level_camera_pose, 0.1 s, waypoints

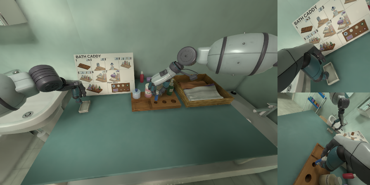R 113 404 456, -1 99 16, -99 1 -10, 10, tips 21 40 153, 30 73 154, 5 69 155. L -364 442 448, 0 100 -1, 17 -1 -99, 41, tips 22 -27 153, 30 -88 155, 5 -89 154. Base. Head -6 41. Camera 528, 0 66 75, 100 0 0
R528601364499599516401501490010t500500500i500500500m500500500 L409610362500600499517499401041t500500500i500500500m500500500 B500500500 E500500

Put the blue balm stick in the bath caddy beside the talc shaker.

R528604365499599516401501490000t500514496i500492497m501494497 L409610362500600499516499401041m500501500 B499500500 E498499
